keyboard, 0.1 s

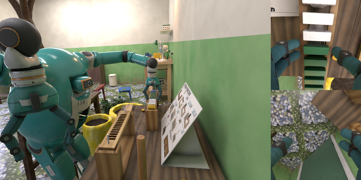R -219 211 315, 0 100 0, 81 0 59, 84, tips 0 -51 145, 12 50 147, -12 50 147. L 99 357 1025, 0 100 0, -99 0 15, 55, tips 0 37 145, 12 -36 146, -12 -36 146. Base. Camera 504, -2 28 96, 100 6 0

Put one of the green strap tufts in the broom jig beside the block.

L> x8 thumb 0 -2 0 index 0 2 0 middle 0 2 0
